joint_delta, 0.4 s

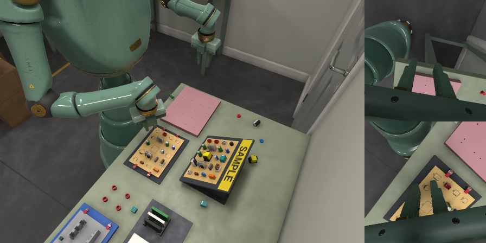R joints 4 21 -35 110 69 -122 119, 282 -140 867, -9 12 -99, 61 80 4, 19. L joints 0 27 -21 119 73 -131 -11, 301 240 907, 0 0 -100, 100 0 0, 30. Torso joints 472. Base. Camera 650 -555 1585, -30 54 -79, 86 51 1

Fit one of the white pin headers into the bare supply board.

R522464412489445490427500 B500500500
